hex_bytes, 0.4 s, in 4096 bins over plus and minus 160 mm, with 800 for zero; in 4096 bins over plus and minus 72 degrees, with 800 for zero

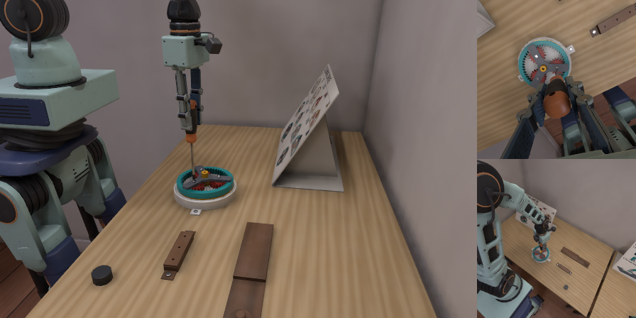R -111 246 765, 0 100 0, -42 0 -91, 31. Base. Camera 466, 0 42 91, 100 1 0

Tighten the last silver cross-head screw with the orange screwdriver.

80980684E7FF80180ADAA800800800
